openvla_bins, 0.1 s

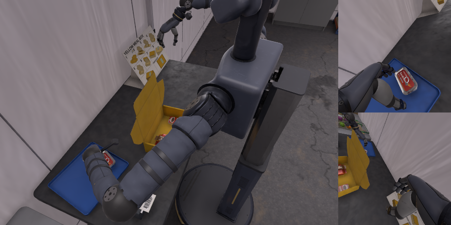R -2 -371 1170, 6 71 70, -98 19 -11, 45, tips 15 17 124, 21 77 125, 4 77 125, -12 77 121, -28 79 109. L -323 224 1030, 11 63 77, 62 56 -55, 84, tips 15 3 125, 21 -96 126, 4 -96 126, -12 -97 122, -28 -97 106. Base. Camera 1759, -3 -68 -73

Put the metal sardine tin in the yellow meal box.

128 128 128 128 128 128 118 128 128 128 128 128 128 128 128 128 128 128 128 128 128 128 128 124 136 128 127 126 224 128 128 128 128 128 128 128 128 128 128 128 128 128 128 128 128 128 128
